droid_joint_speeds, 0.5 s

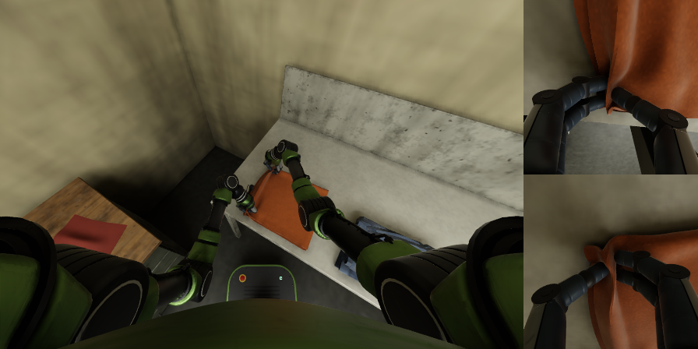R joints -10 31 54 32 -61 121, 672 -63 19, 0 -3 -100, -51 -86 2, 6, tips 0 -11 142, 12 12 144, -12 12 144. L joints -12 0 97 42 -104 82, 428 70 20, 2 -4 -100, -46 -89 3, 3, tips 0 9 141, 12 -11 144, -12 -11 144. Torso joints 690. Base. Head 0 57. Camera 102 1 862, 54 0 -84, 0 -100 0

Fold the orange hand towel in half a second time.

[0.02, -0.03, 0.04, 0.00, -0.02, -0.01, 1.00, 0.000, 0.003, -0.001, 0.000, -0.002, -0.001, 0.000, -0.002, -0.001, -0.03, -0.01, 0.01, 0.00, 0.02, 0.02, 1.00, 0.000, -0.004, -0.003, 0.000, 0.004, -0.002, 0.000, 0.004, -0.001, 0.000, 0.000, 0.000, 0.000, 0.00, 0.00]
